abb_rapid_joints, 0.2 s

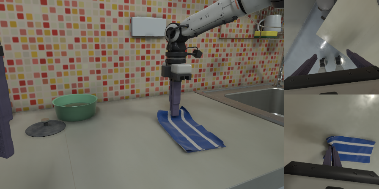R joints -30 110 -2 67 -57 71 -60, 365 -652 29, -3 4 -100, -59 81 5, 4. L joints 101 -4 -86 65 -81 97 -110, 471 -74 148, 0 0 -100, 0 -100 0, 128. Torso joints 302. Camera 239 0 277, 34 -90 -28, -94 -35 1
T_ROB_R: MoveAbsJ [-30.1,110.1,-1.7,67.1,-57.3,71.0,-60.4], vmax, fine, tool0;
T_ROB_R: g_MoveTo 4.1;
T_ROB_L: MoveAbsJ [100.8,-4.1,-86.1,65.2,-81.4,97.3,-109.8], vmax, fine, tool0;
T_ROB_L: g_MoveTo 128.0;
Set_torso [302.5];

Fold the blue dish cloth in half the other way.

T_ROB_R: MoveAbsJ [-12.3,111.0,-12.9,75.9,-61.2,73.9,-55.6], vmax, fine, tool0;
T_ROB_R: g_MoveTo 4.6;
